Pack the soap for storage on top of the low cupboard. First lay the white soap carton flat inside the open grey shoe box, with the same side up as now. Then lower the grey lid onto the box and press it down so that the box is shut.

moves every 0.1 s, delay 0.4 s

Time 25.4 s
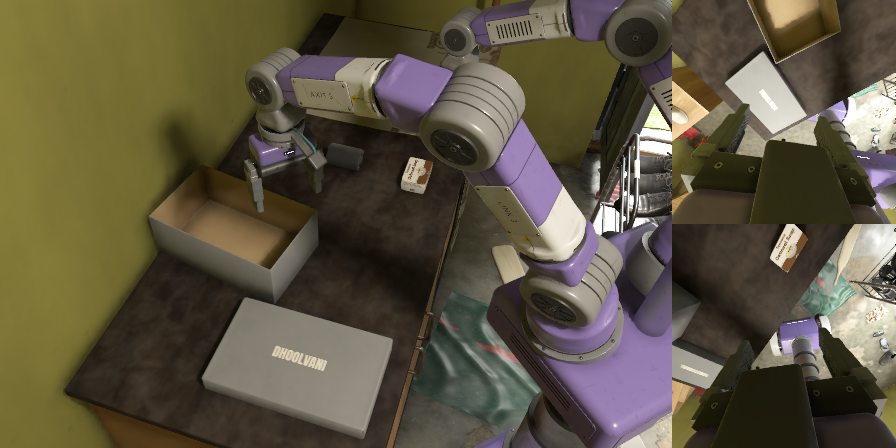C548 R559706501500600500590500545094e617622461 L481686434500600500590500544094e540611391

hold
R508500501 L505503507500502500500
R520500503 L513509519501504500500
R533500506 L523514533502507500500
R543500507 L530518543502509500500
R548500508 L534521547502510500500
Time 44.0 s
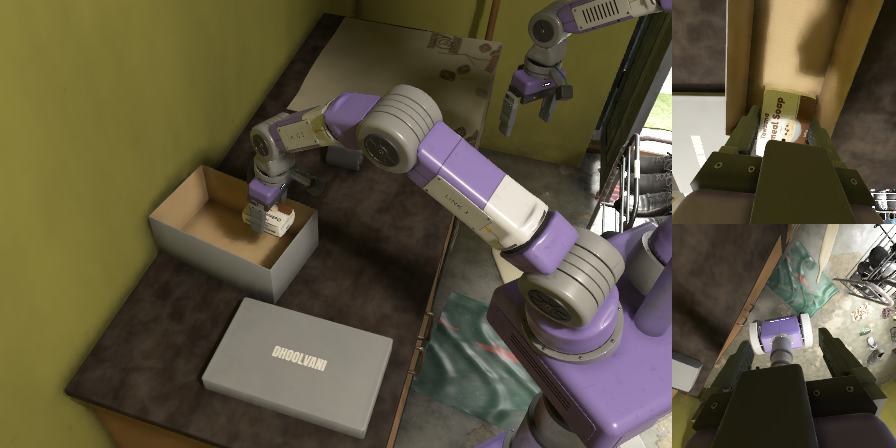C548 R601706507500600500590500545094e645608462 L466735468485598508547500588065e524639421

L510520495
L515509493
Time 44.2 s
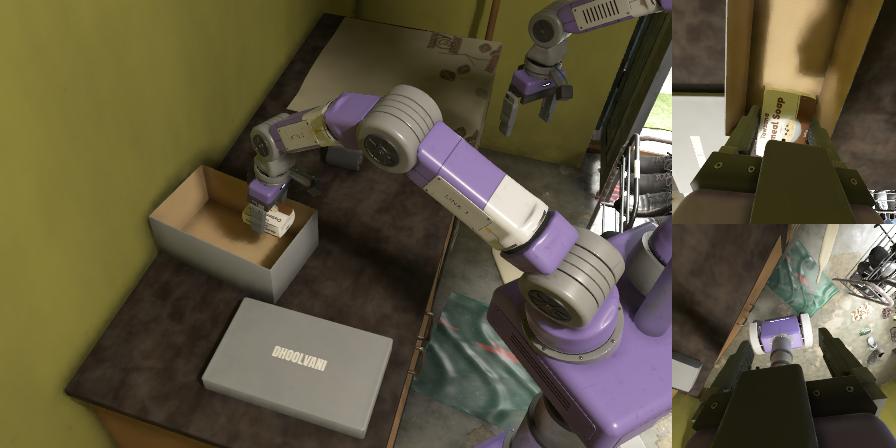C548 R601706507500600500590500545094e645608462 L466737468484598508547500588065e524640421

L518502492
L515500492
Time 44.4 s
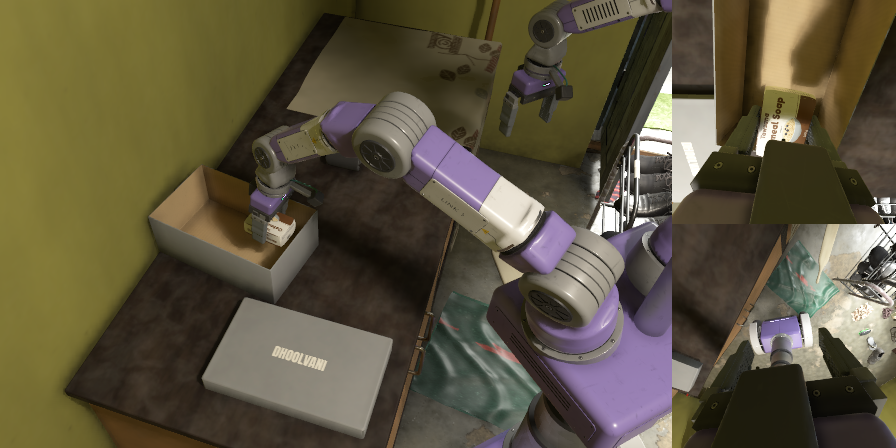C548 R601706507500600500590500545094e645608462 L466745467485599508547501588065e522644423

L498501500
L479502511
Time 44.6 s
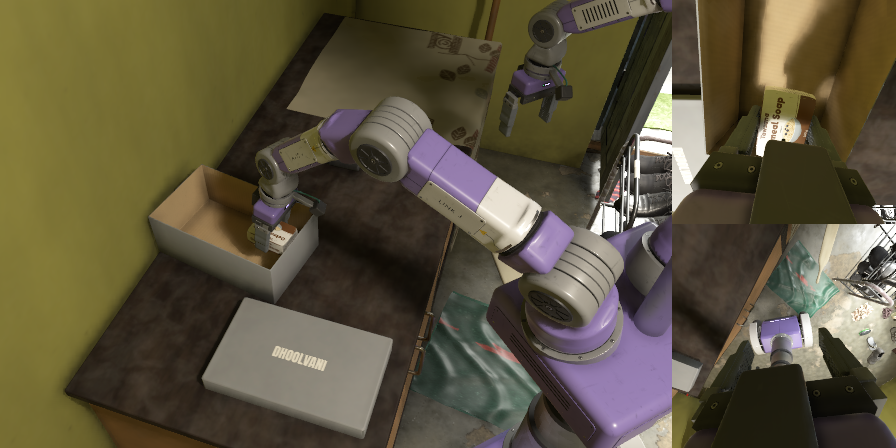C548 R601706507500600500590500545094e645608462 L468750466485599508547501588065e522646423

L465505519
L461508521
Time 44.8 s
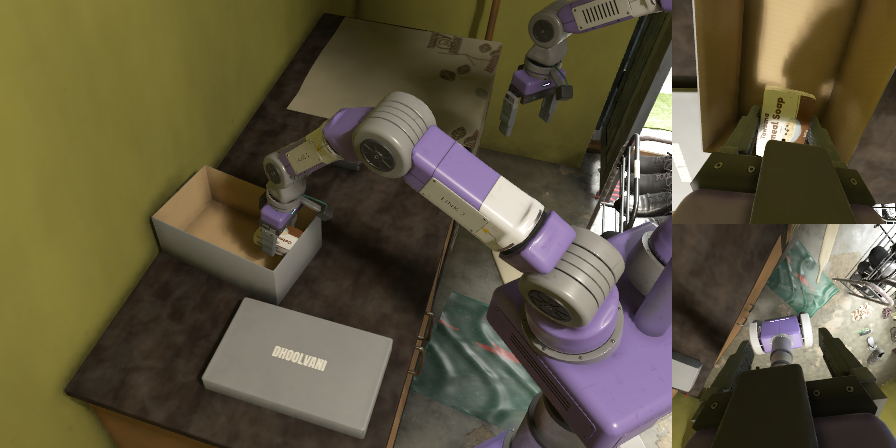C548 R601706507500600500590500545094e645608462 L473750464484598508547500588065e523642423

L469517517501500500500
L480527511
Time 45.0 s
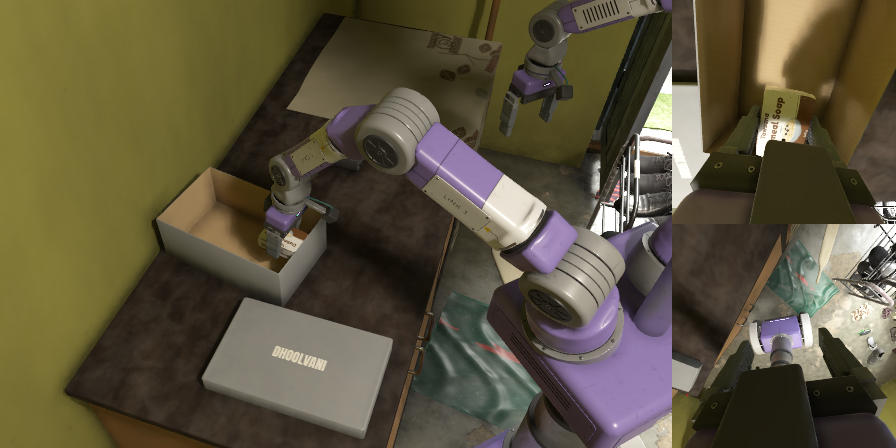C548 R601706507500600500590500545094e645608462 L472750464484598508547501588065e523642423

L490531505
L497528502
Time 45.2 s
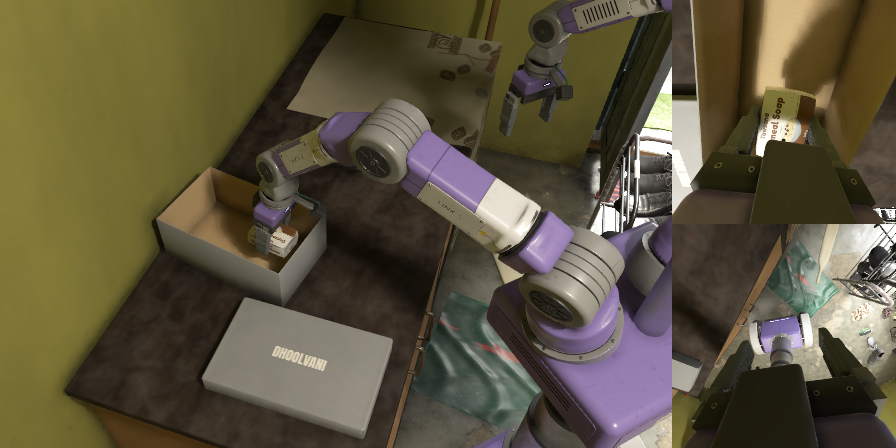C548 R601706507500600500590500545094e646608462 L463752469485599507547501588065e519655426

L500521501
L501516500
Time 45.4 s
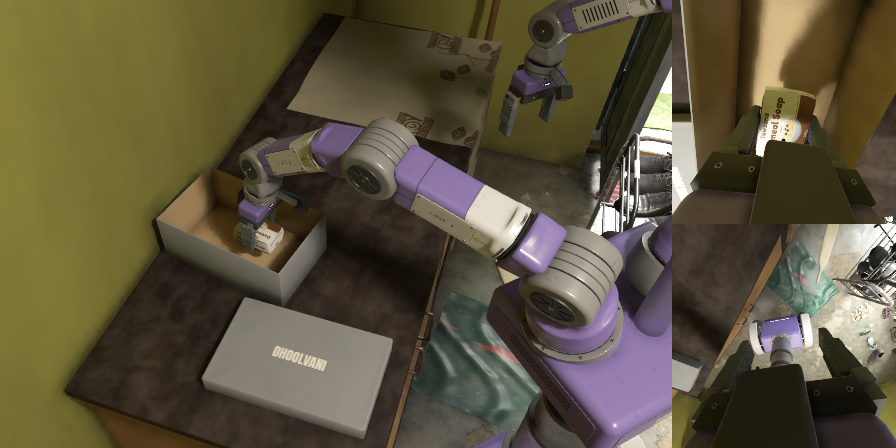C548 R601706507500600500590500545094e646608462 L457756472485599508547500588065e517666427

L500509500
hold
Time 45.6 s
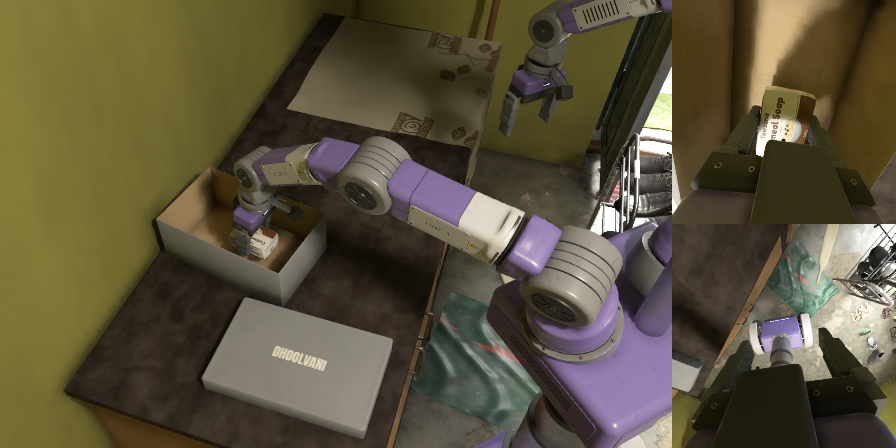C548 R601706507500600500590500545094e646608462 L455761473485599508547500588065e517670428

hold
hold
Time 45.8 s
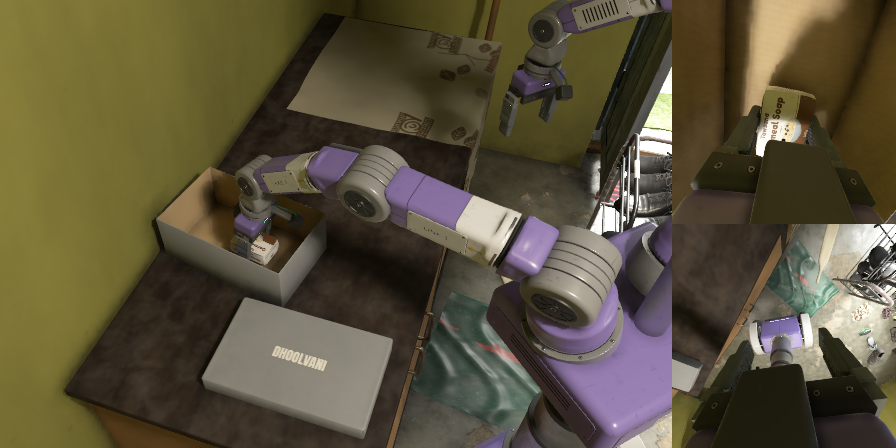C548 R601706507500600500590500545094e645608462 L455767473485599508547500588065e517675429

L500499500500500500529
hold
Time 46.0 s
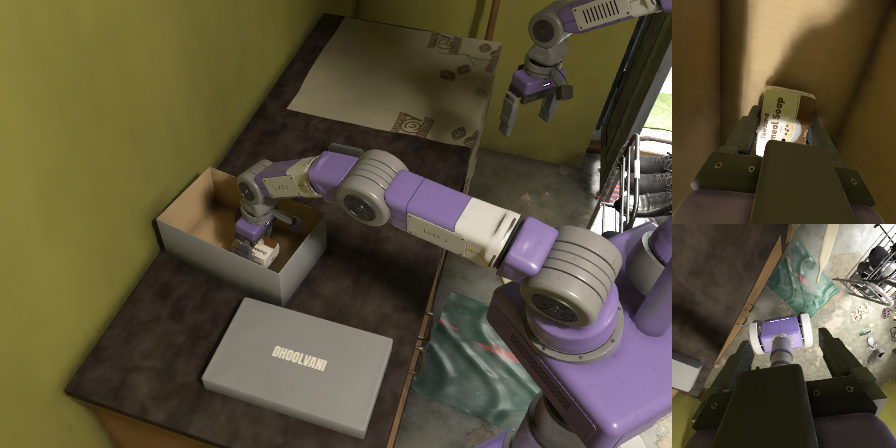C548 R601706507500600500590500545094e645608462 L456769473485599508547500588065e517676429

hold
hold
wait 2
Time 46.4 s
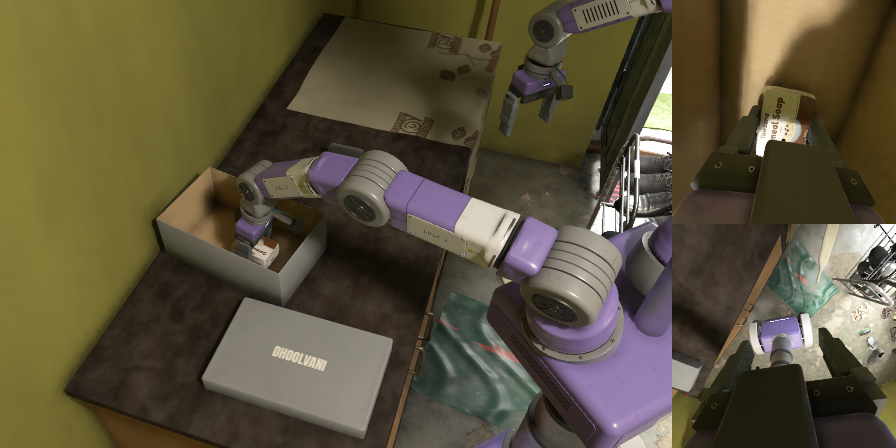C548 R601706507500600500590500545094e645608462 L455769473485598508547500588065e517676429

hold
hold
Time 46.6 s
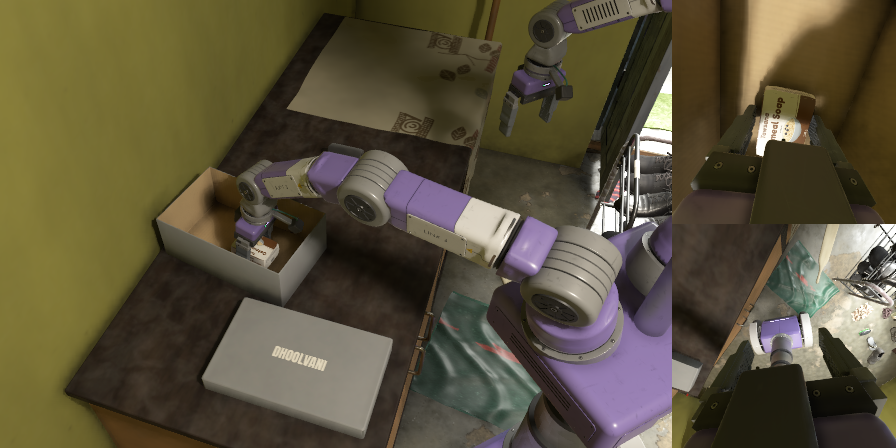C548 R601706507500600500590500545094e645608462 L455768473485598508547500588083e517676429

R492504491501497503500 L500485500
R482508481501494506500 L500468500
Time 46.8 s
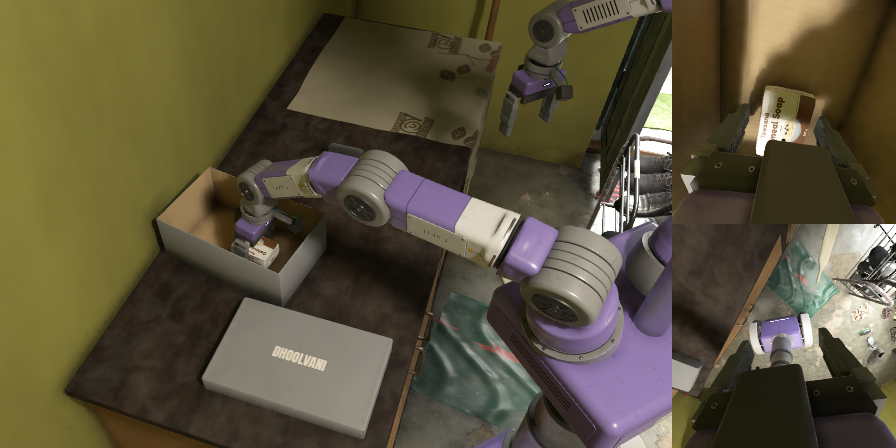C548 R601706507500600500590500545094e645608462 L455768473485598508547500588094e517676429

R474511472502492508500 L500451500
R470514467502490510500 L501443499
R467515463502489511500 L501440497
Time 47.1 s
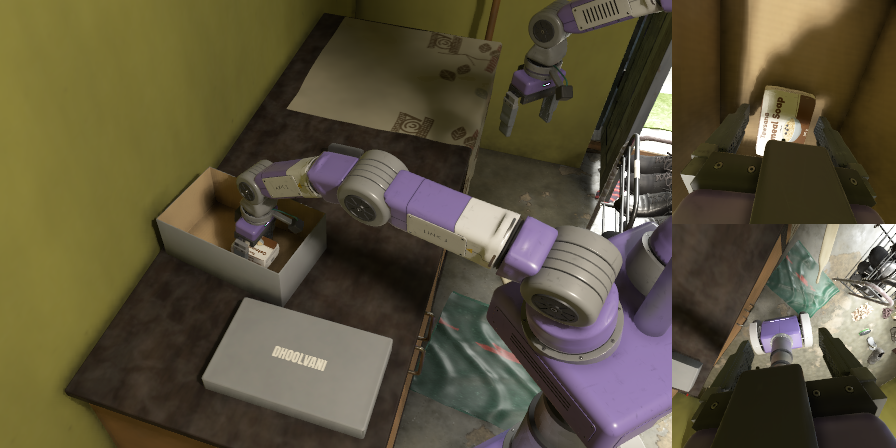C548 R599707506498600501589501546094e646608461 L455767473485599508547500588094e517674428

R465515462502489512500 L503445491
R464515461502488513500 L510462476501503499500
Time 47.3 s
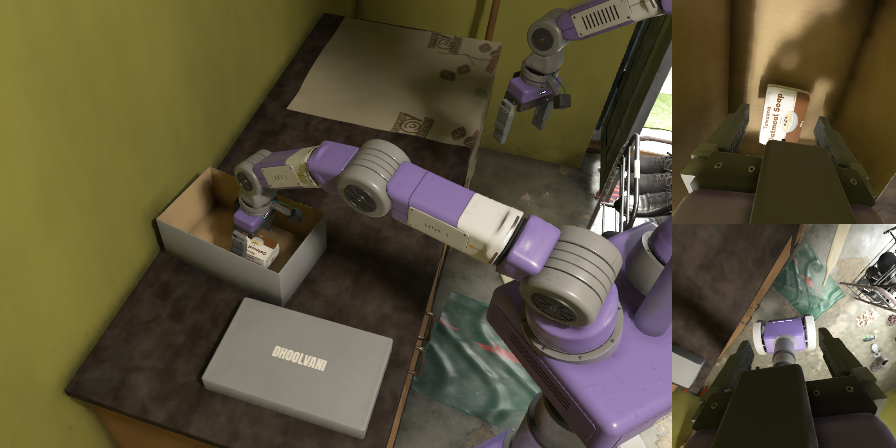C548 R596708502494600501587504550094e646608461 L455760473485598508547500588094e517670428

R464516460502488513500 L518481459502506497500
R464515460503488512500 L523493447503507496500
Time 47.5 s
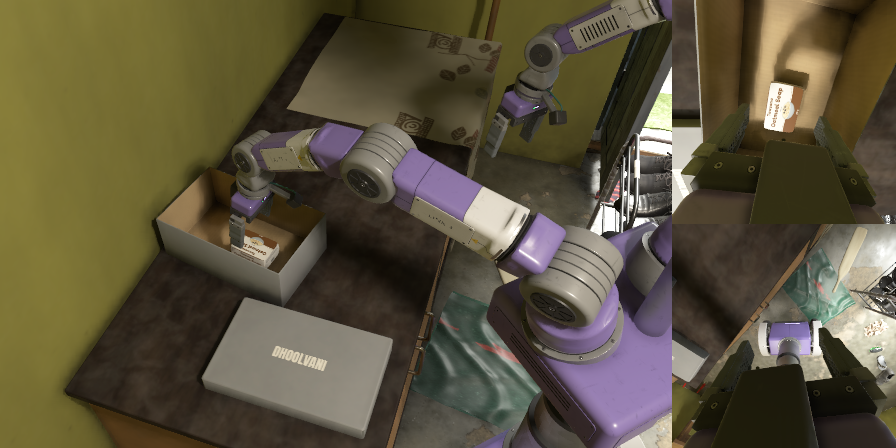C548 R589712494487599502582510556094e645607460 L456747473484598509547500588094e518660427

R463515460503488512500 L525498443504508497500
R464515460502488513500 L526500441504508497500
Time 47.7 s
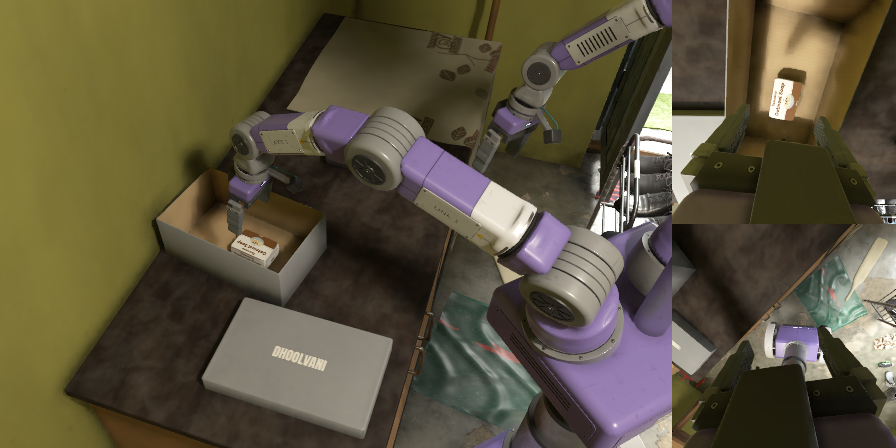C548 R579716484475597502574518565094e642607458 L457734469485598509548499587094e520646421

R464515460502488513500 L527500441503508496500
R464515460502488512500 L527500441503507496500
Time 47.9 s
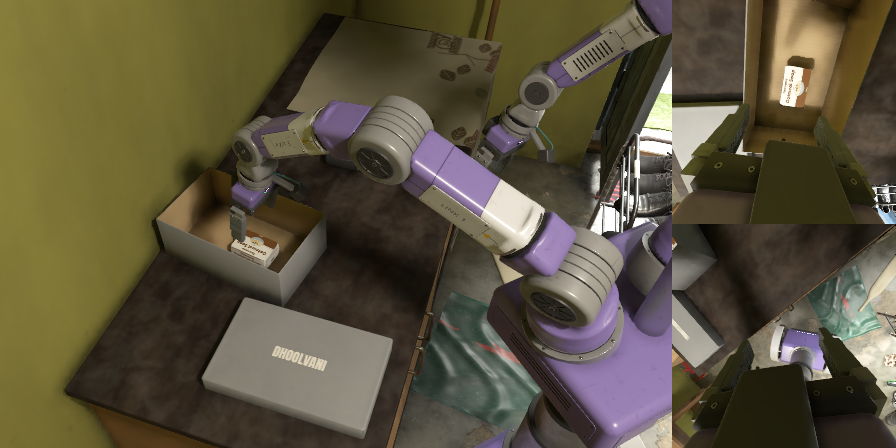C548 R572719476467594502566522572094e639608458 L462732458488599512553496585094e521637412

R464515459502488512500 L527501441503507496500
R464515459503488513500 L526501441503508496500
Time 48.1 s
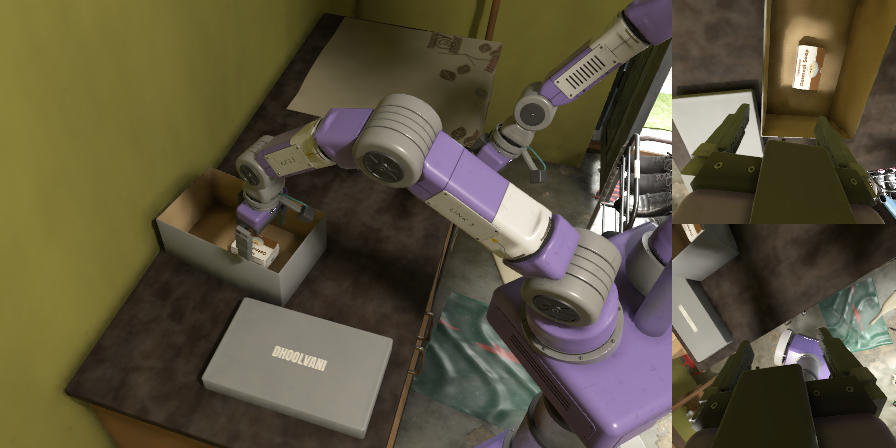C548 R566722469460592501560525576094e636609458 L466732448490598515557493582094e522633407

R465514460503488513500 L526500441503508496500
R464514460502488513500 L526500441504508497500
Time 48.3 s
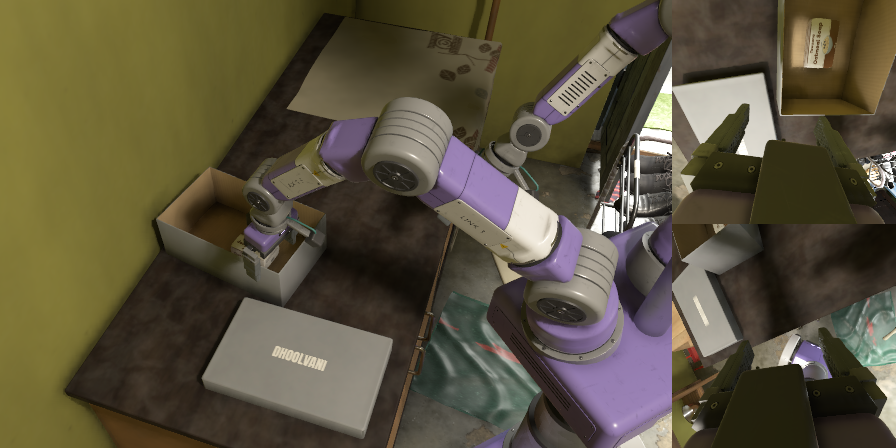C548 R558725461452588498550529582094e631612459 L472732436493598518561490578094e524627397

R464515460502488512500 L527500441504508497500
R465515459502488512500 L527500441503508496500
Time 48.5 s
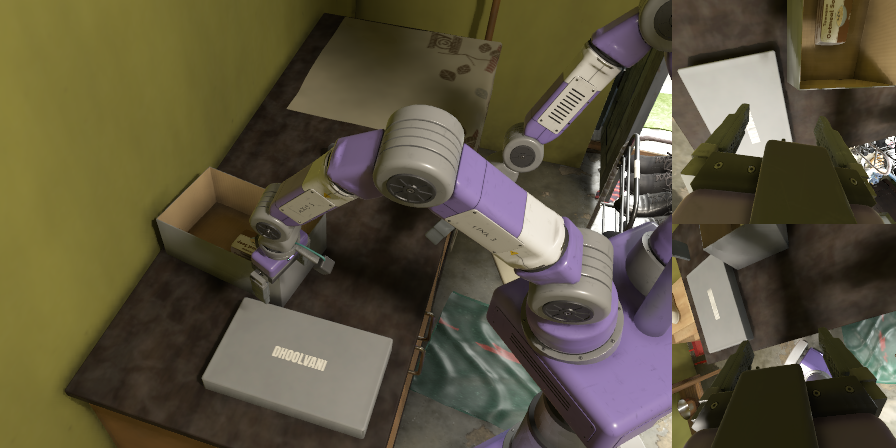C548 R548729449443582494537532587094e621617457 L479732420497598521566486574094e528622384

R466515459502489512500 L525501443503508496500
R468517461502490511500 L522509449503507497500e505503477
